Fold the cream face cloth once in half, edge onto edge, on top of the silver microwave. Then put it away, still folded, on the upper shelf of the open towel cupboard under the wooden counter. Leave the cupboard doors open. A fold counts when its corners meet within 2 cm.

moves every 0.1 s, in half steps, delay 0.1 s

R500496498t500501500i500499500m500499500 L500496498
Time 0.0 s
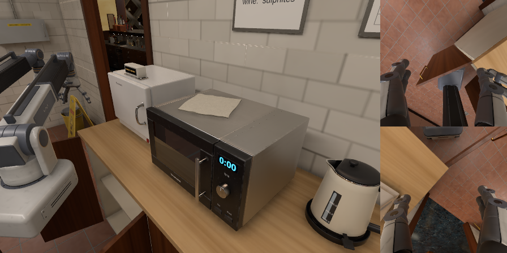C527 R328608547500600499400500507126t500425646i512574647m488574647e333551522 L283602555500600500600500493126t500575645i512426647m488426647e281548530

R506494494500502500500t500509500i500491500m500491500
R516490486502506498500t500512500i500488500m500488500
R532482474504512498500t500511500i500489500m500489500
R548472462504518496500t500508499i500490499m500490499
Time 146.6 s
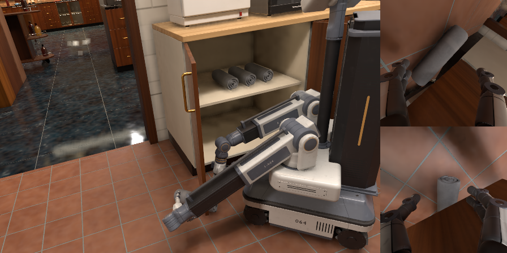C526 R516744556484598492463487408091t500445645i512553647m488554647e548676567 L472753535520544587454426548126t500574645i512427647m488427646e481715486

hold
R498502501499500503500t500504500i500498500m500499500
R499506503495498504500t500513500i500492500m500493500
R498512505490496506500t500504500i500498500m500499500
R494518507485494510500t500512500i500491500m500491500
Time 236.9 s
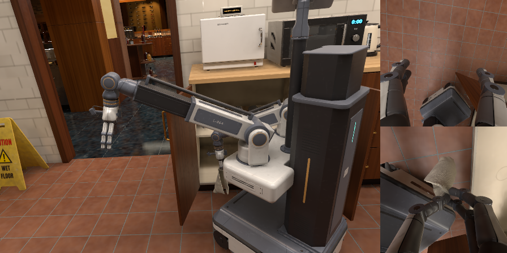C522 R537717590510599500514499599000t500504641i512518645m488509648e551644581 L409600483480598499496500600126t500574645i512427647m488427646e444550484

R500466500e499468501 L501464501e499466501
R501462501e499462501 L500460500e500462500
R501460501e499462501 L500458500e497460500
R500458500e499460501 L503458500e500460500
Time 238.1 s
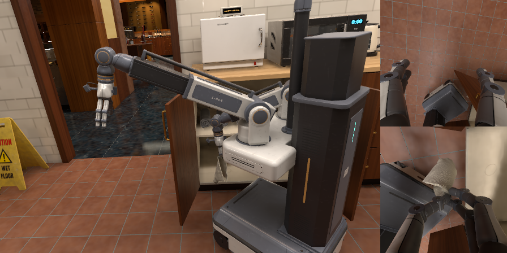C522 R536693590510599500514499599000t500504641i512518645m488509648e551620581 L409576483480598499496500600126t500574645i512427647m488427646e444526484

R501460499e499462501 L503460500e500462500
R500464500e499466501 L503464500e500466500
R501468501e499468501 L500468500e500468500
R500472500e499472501 L500470500e499470499
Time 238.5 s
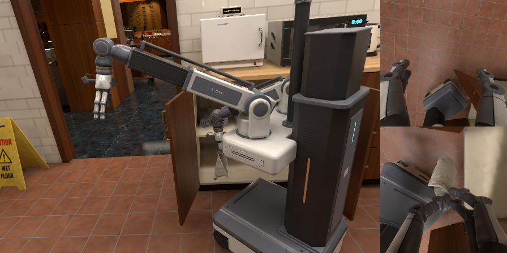C522 R536685590510599500514499599000t500504641i512518645m488509648e551612581 L409569483480598499496500600126t500574645i512427647m488427646e444519484

R500478500 L503476500
R500484500e499486501 L503482500e500484500
hold
hold
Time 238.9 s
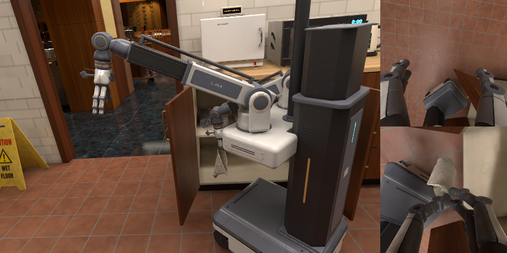C522 R536682590510599500514499599000t500504641i512518645m488509648e550609581 L409565483480598499496500600126t500574645i512427647m488427646e444516484

R500496500
hold
hold
hold
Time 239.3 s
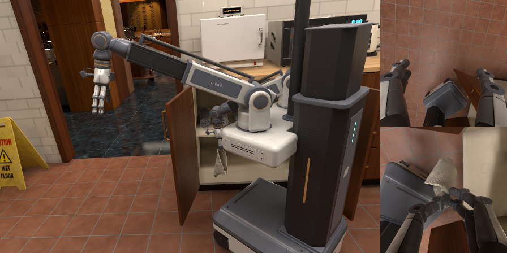C522 R536682590510599500514499599000t500504641i512518645m488509648e550609581 L409565483480598499496500600126t500574645i512427647m488427646e444516484

hold
hold
hold
R503498500
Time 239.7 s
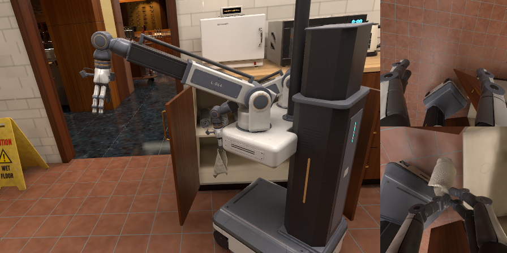C522 R536682590510599500514499599000t500504641i512518645m488509648e550609581 L409565483480598499496500600126t500574645i512427647m488427646e444516484

hold
hold
hold
hold
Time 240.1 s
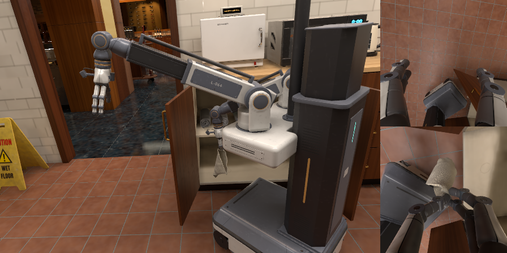C522 R537682590510599500514499599000t500504641i512518645m488509648e551609581 L409565483480598499496500600126t500574645i512427647m488427646e444516484

hold
hold
R500494500 L503494500
R500488500e499490501 L503486500e500490500
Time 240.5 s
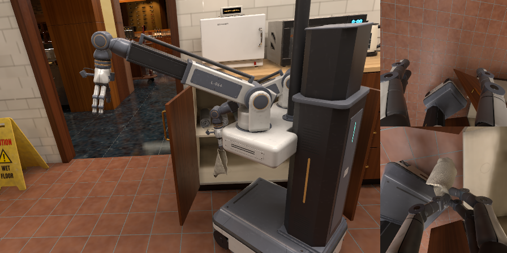C522 R537682590510599500514499599000t500504641i512518645m488509648e551609581 L409565483480598499496500600126t500574645i512427647m488427646e444515484

R500478500e499480501 L503478500e500480500
R501470499e499472501 L500470500e497470500
R503464500e499464501 L500462500e497464500
R501456501e499458501 L503454500e500458500
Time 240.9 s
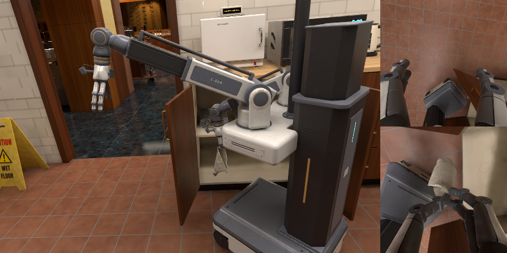C522 R536677590510599500514499599000t500504641i512518645m488509648e551603581 L409560483480598499496500600126t500574645i512427647m488427646e444510484

R500448500e500452503 L503448500e500452500
R500448500e499452501 L503448500e500452500
R501460499e499462501 L500458500e497460500
R503466500e499468501 L501464501e497466500
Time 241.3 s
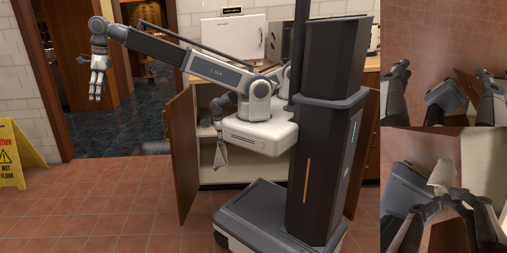C522 R536667590510599500514499599000t500504641i512518645m488509648e551594581 L409550483480598499496500600126t500574645i512427647m488427646e444501484

R501462501e499464501 L503462500e500464500
R501460501e499462501 L503460500e500462500
R500458500e499460501 L501456499e500458497
R501460499e499460501 L501458499e500460500
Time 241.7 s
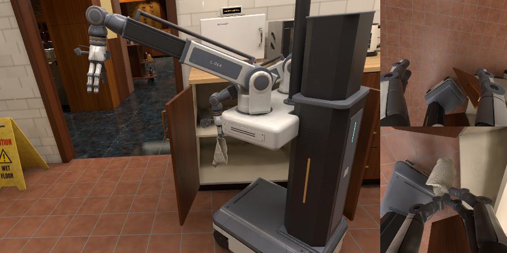C522 R536659590510599500514499599000t500504641i512518645m488509648e551586581 L409543483480598499496500600126t500574645i512427647m488427646e444493484

R501460499e499462501 L503458500e500460500
R501462499e499464501 L501462501e499464501
R500464500e499466501 L501464501e500466500
R501466501e499468501 L503466500e500468500
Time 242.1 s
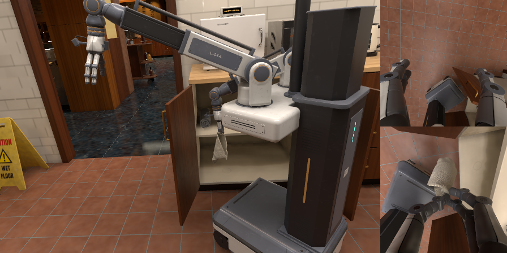C522 R536652590510599500514499599000t500504641i512518645m488509648e551579581 L409535483480598499496500600126t500574645i512427647m488427646e444485484

R501468501e499468501 L503466500e500468500
R503460500e499462501 L501460499e499460499
R501456499e499458501 L501456499e497458500
R500454500e499456501 L503452500e500456500
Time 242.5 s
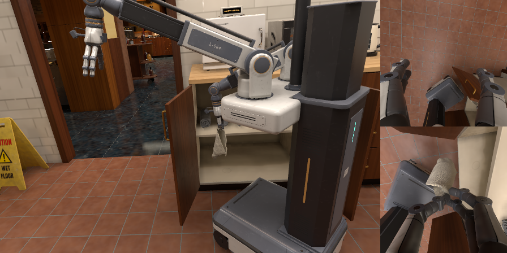C522 R537644590510599500514499599000t500504641i512518645m488509648e551571581 L409527483480598499496500600126t500574645i512427647m488427646e444477484

R500456500e499460501 L501454501e499456501
R501462501e499464501 L501460501e499462501
R503464500e499464501 L503462500e500464500
R501460499e499462501 L503460500e500462500
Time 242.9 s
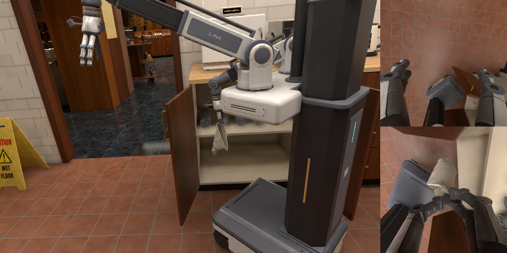C522 R536636590510599500514499599000t500504641i512518645m488509648e551563581 L409519483480598499496500600126t500574645i512427647m488427646e444469484

R501460499e499462501 L503462500e499464499
R500460500e499462501 L501460499e500462500
R501462501e499464501 L501460499e499462499
R501462501e499464501 L503460500e500462500
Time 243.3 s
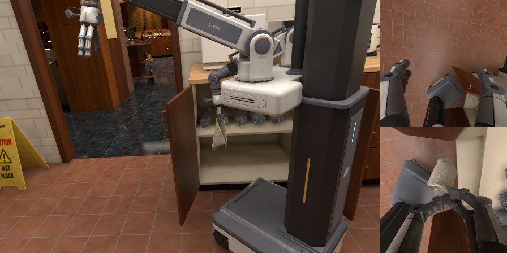C522 R536628590510599500514499599000t500504641i512518645m488509648e551555581 L409511483480598499496500600126t500574645i512427647m488427646e444461484

R503462500e499464501 L503460500e499462501
R501462499e500464500 L501462501e499464501
R501458499e499460501 L501458501e497460500
R500454500e499456501 L503454500e500458500
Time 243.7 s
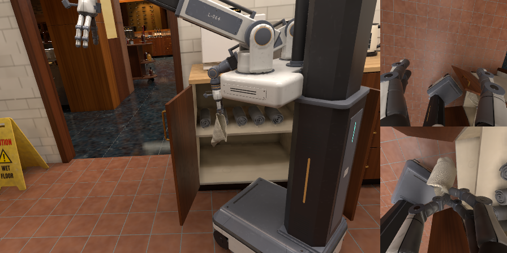C522 R536620590510599500514499599000t500504641i512518645m488509648e551547581 L409504483480598499496500600126t500574645i512427647m488427646e444453484

R501458501e499462501 L503458500e499460499
R501466501e499466501 L503464500e500466500
R503474500e499472501 L503472500e500472500
R501482499 L503480500
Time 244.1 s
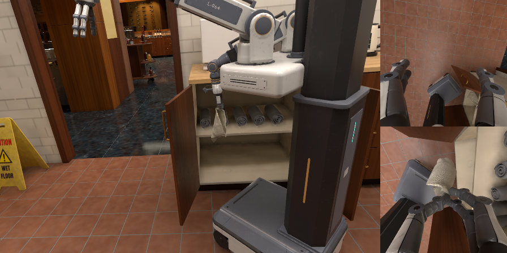C522 R536613590510599500514499599000t500504641i512518645m488509648e551539581 L409496483480598499496500600126t500574645i512427647m488427646e444446484

R500490500
hold
hold
hold
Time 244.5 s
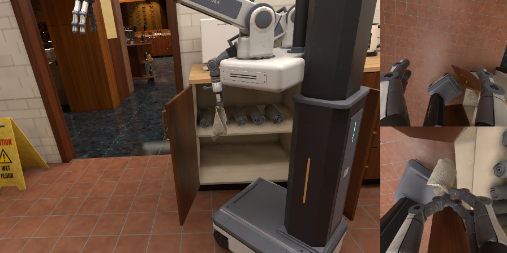C522 R536611590510599500514499599000t500504641i512518645m488509648e550539581 L409495483480598499496500600126t500574645i512427647m488427646e444445484

hold
hold
hold
hold
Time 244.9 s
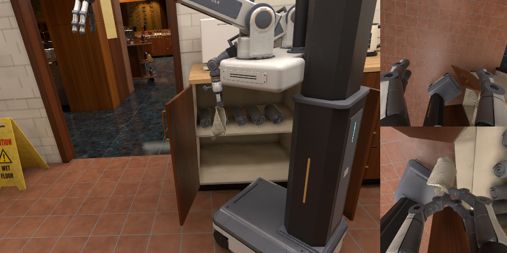C522 R536611590510599500514499599000t500504641i512518645m488509648e550539581 L409494483480598499496500600126t500574645i512427647m488427646e444445484

hold
hold
hold
hold
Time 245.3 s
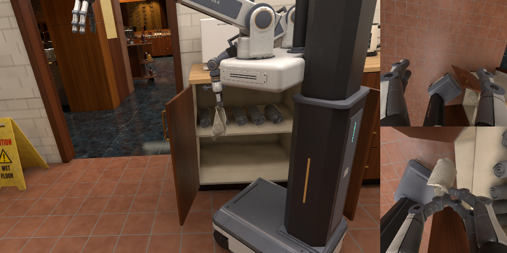C522 R536611590510599500514499599000t500504641i512518645m488509648e550538581 L409494483480598499496500600126t500574645i512427647m488427646e444445484

hold
hold
hold
hold
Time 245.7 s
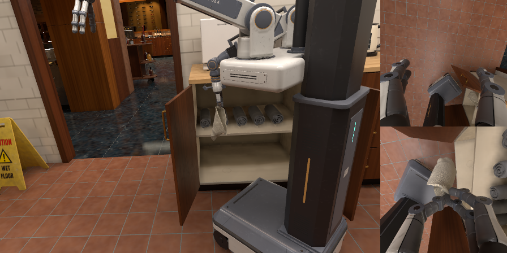C522 R536611590510599500514499599000t500504641i512518645m488509648e550538581 L409494483480598499496500600126t500574645i512427647m488427646e444445484

hold
hold
hold
hold
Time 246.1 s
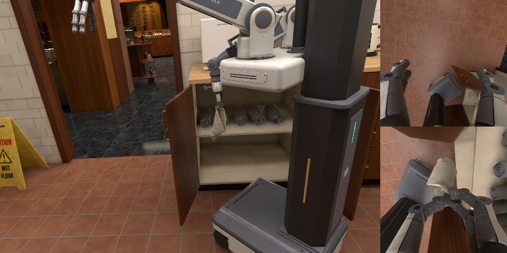C522 R536611590510599500514499599000t500504641i512518645m488509648e550538581 L409494483480598499496500600126t500574645i512427647m488427646e444445484

hold
hold
hold
hold
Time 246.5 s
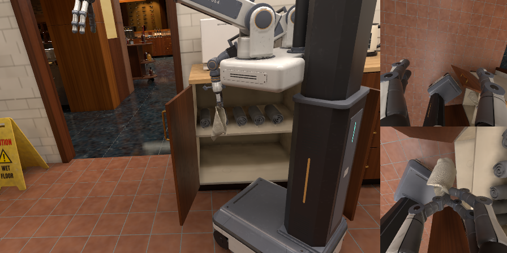C522 R536611590510599500514499599000t500504641i512518645m488509648e550538581 L409494483480598499496500600126t500574645i512427647m488427646e444445484

hold
R500486500
R499472501499498499500
R496450501497496500500
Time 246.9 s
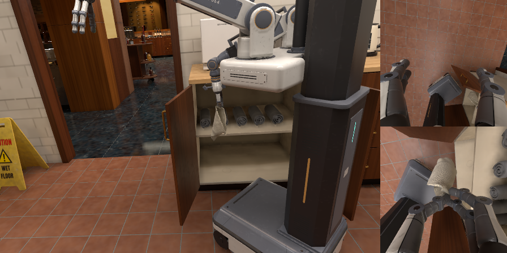C522 R536609590510599500514499599000t500504641i512518645m488509648e550536581 L409494483480598499496500600126t500574645i512427647m488427646e444445484

R493432501497494500500
R490414501497492500500
R489404500497490500500
R487398501497492500500
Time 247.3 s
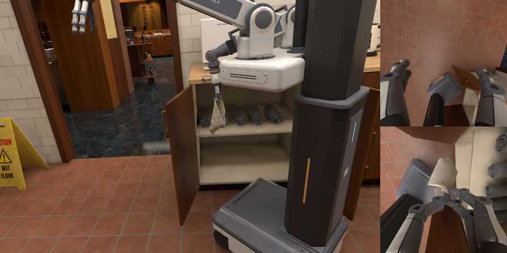C522 R534595591510599499509500600000t500504641i512518645m488508648e549523582 L409494483480598499496500600126t500574645i512427647m488427646e444445484

R487396501497492500500
R486396503499490501500
R486394503499488501500
R486392503499490501500
